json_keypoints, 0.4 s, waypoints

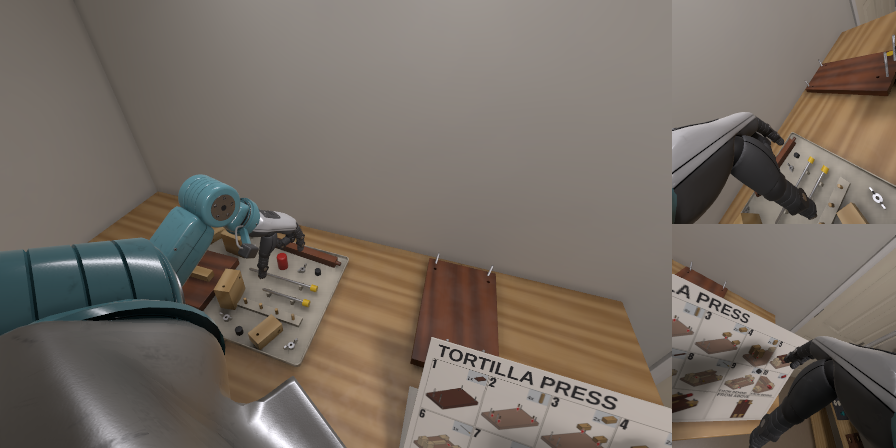R 377 -161 274, 0 0 -100, 100 0 0, 96, tips 15 -12 123, 21 106 124, 4 106 125. L 288 482 221, 0 0 -100, -99 -13 0, 61, tips 15 7 124, 15 -95 126, 6 -44 75. Base. Head 50 40. Camera 77 65 699, 49 58 -65, 76 -65 0
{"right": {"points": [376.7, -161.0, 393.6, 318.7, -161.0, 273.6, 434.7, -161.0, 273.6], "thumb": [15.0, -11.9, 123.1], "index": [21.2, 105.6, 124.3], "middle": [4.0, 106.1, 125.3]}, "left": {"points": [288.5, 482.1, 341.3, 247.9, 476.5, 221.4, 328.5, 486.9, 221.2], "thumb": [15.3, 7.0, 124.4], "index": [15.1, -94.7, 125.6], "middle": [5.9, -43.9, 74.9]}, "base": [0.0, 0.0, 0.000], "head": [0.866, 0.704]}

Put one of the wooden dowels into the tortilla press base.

{"right": {"points": [376.7, -161.2, 393.5, 318.6, -161.3, 273.5, 434.6, -161.2, 273.5]}, "left": {"points": [281.1, 474.2, 241.3, 260.9, 455.6, 121.2, 302.5, 492.5, 121.3], "thumb": [15.4, -10.7, 124.7], "index": [15.1, -75.9, 125.6], "middle": [5.9, -43.9, 74.8]}, "head": [0.863, 0.703]}
